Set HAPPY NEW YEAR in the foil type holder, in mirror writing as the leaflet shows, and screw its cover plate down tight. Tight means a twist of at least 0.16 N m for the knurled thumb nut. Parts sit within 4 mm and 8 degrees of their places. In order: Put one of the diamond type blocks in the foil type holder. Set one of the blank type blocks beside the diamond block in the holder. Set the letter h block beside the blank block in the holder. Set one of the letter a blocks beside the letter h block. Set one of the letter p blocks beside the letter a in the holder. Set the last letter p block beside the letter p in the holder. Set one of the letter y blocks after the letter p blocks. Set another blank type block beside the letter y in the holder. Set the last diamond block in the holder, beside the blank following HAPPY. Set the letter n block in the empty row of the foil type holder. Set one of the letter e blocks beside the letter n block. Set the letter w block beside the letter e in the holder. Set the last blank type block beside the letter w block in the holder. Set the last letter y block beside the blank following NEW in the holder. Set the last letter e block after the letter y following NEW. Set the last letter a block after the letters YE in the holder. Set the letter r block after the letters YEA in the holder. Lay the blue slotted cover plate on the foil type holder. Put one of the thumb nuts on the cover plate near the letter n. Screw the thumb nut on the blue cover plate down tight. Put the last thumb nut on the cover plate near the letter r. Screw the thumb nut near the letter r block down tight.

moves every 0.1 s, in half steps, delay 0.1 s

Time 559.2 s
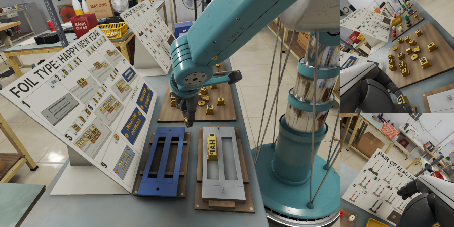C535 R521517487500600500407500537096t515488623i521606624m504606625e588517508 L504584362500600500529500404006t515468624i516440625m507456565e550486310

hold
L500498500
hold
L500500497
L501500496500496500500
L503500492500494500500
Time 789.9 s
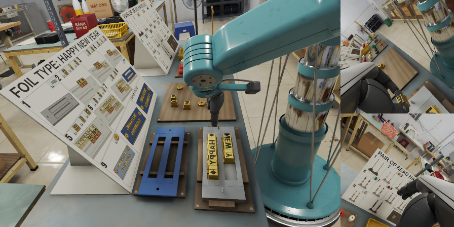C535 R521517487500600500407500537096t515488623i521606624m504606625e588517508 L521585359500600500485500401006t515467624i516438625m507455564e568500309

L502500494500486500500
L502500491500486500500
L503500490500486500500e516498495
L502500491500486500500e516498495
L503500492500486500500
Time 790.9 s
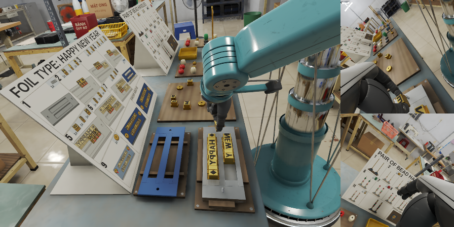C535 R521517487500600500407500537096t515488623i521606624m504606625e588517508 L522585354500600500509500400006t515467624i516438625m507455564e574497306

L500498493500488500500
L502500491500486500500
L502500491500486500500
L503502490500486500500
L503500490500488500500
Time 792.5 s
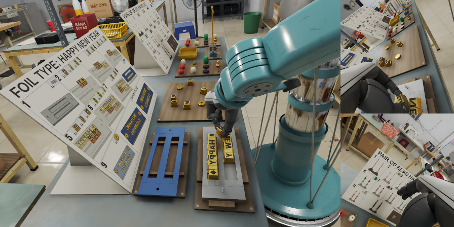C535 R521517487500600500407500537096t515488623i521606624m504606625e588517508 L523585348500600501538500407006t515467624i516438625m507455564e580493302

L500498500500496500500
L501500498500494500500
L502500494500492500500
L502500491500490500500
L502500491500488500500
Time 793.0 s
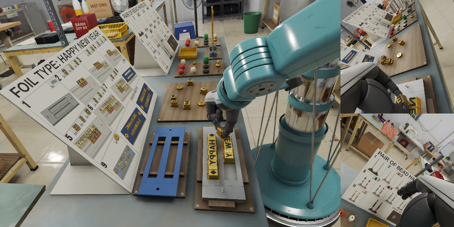C535 R521517487500600500407500537096t515488623i521606624m504606625e588517508 L523585347500600501544500410006t515467624i516438625m507455564e581491302

L502500491500486500500
L502500491500486500500
L502500491499488502500
L502500491499488502500
L502498491500486500500
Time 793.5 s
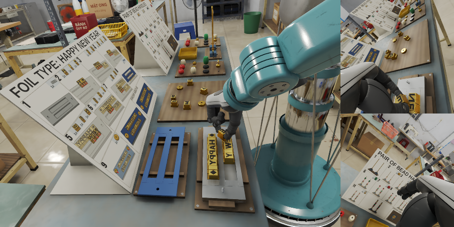C535 R521517487500600500407500537096t515488623i521606624m504606625e588517508 L524585345500600500554500416006t515467624i516438625m507455564e583489301

L500498490500486500500
L499500492500486500500
L500502493500486500500
L503502492500486500500
L502500491500486500500
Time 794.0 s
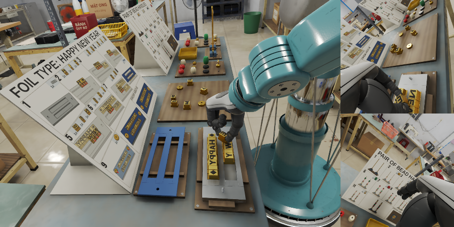C535 R521517487500600500407500537096t515488623i521606624m504606625e588517508 L524585342500600500565500424006t515467624i516438625m507455564e583487300

L502500491500486500500e500490497
L499500492500488500500
L500500490500488500500e492488497
L500500490500486500500e494486495
L502498491500486500500e504496498
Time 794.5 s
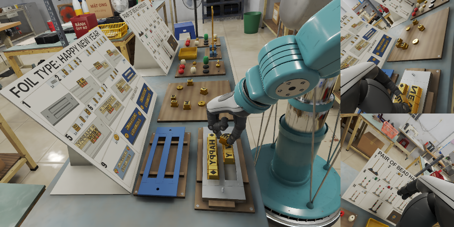C535 R521517487500600500407500537096t515488623i521606624m504606625e588517508 L524585340500600500574500432006t515467624i516438625m507455564e582484299

L500498490500486500500e517504500
L500500490500486500500e530516503
L500500490500486500500e538524506
L500500490500486500500e544528511
L500500490500486500500e545532514
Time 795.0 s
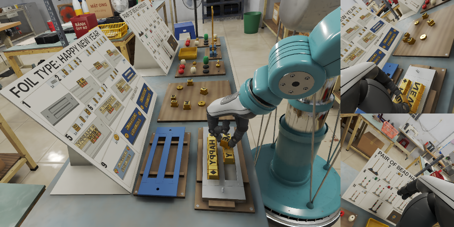C535 R521517487500600500407500537096t515488623i521606624m504606625e588517508 L524584338500600501582500442006t515467624i516438625m507455564e590488300

L502502491500486500500e544534515
L502500491500488500500e542532517
L500500490499488502500
L502500491500486500500
L500500493500486500500e533530522
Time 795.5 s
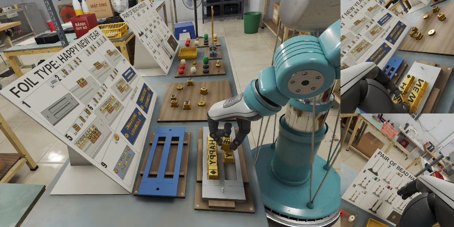C535 R521517487500600500407500537096t515488623i521606624m504606625e588517508 L524585335500600501588501453006t515467624i516438625m507455564e601495304

L500500493500486500500e534532525
L499500492500486500500e531532526
L499500492498486499500e526530525
L500500490499486502500e526528525
L500500490499486502500e525526526
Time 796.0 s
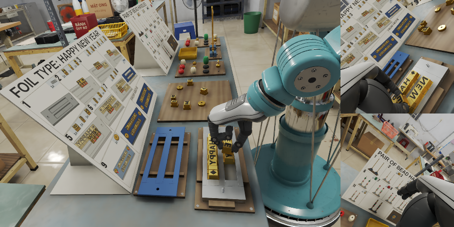C535 R521517487500600500407500537096t515488623i521606624m504606625e588517508 L524585333500600500594500465006t515467624i516438625m507455564e609503311

L502500491500486500500e522526527
L500498490500486500500e520524527
L499498492500488500500e517524528
L499500492500488500500e516526529
L499502492500486500500e516526529
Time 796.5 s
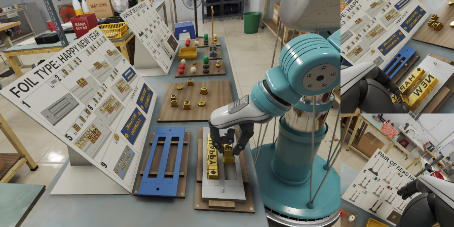C535 R521517487500600500407500537096t515488623i521606624m504606625e588517508 L524585330500600501597500477006t515467624i516438625m507455564e614510318

L500500490500486500500e513524530
L500500490500486500500e512522531
L500502490498488499500e510524530
L500504493498488499500e506524529
L499504494500490500500e504520528
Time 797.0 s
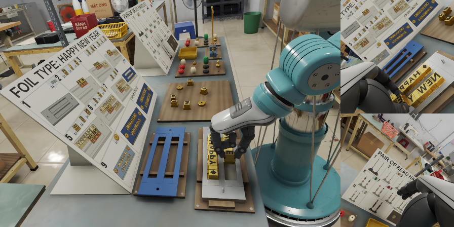C535 R521517487500600500407500537096t515488623i521606624m504606625e588517508 L524585328500600500599500489006t515467624i516438625m507455564e616516326

L500506497e502518524
L498510499500498500500e500516520
L498510499e500514517
L498508499e500510517
L503506500e501510516
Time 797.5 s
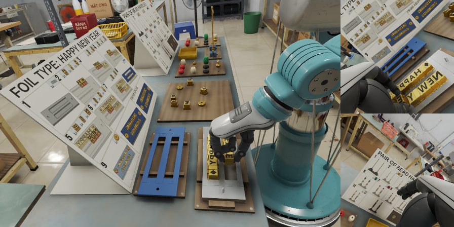C535 R521517487500600500407500537096t515488623i521606624m504606625e588517508 L524587327500600500600500491006t515467624i516438625m507455564e616520331

Le502510514
hold
hold
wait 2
L500502500
L502502501e500508513
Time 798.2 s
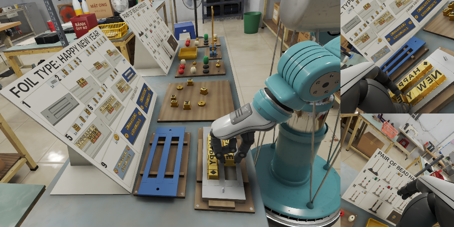C535 R521517487500600500407500537096t515488623i521606624m504606625e588517508 L524588327500600500600500491006t515467624i516438625m507455564e617521333

L500502503499502502500e501510518
L502502504499504502500e501508516
L500502503e499508514
Le499510514
hold
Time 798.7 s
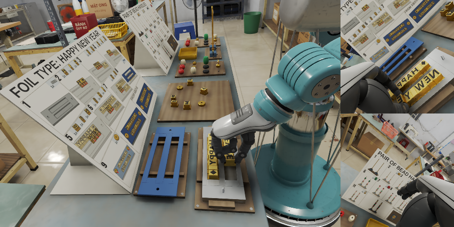C535 R521517487500600500407500537096t515488623i521606624m504606625e588517508 L525588328499600500599501490006t515467624i516438625m507455564e617523336

L500500500
hold
hold
hold
L502502501
hold
